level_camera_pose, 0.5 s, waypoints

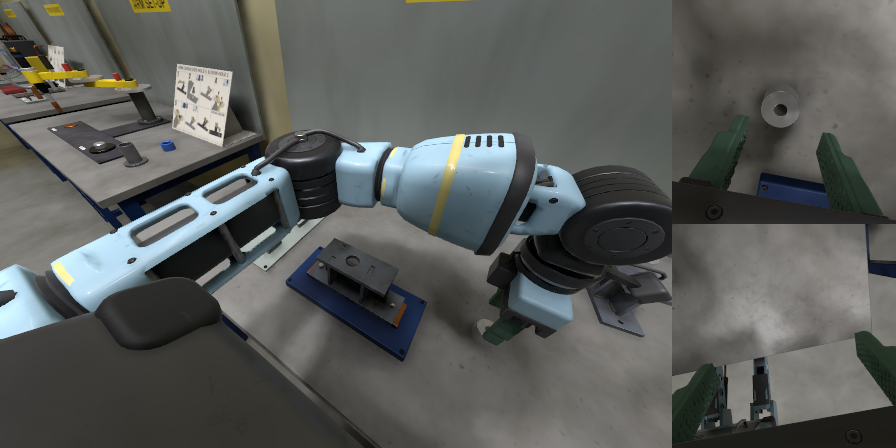R 386 131 -40, 0 100 0, 83 0 -56, 110. L 248 339 160, 0 100 1, -56 0 -83, 56. Base. Head 34 42. Camera 416, 0 67 74, 100 0 0
R596533240500600500583500444110 L562585290500600501444500417056 B500500500 E500500

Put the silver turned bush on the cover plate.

L564599290500600501444501417056
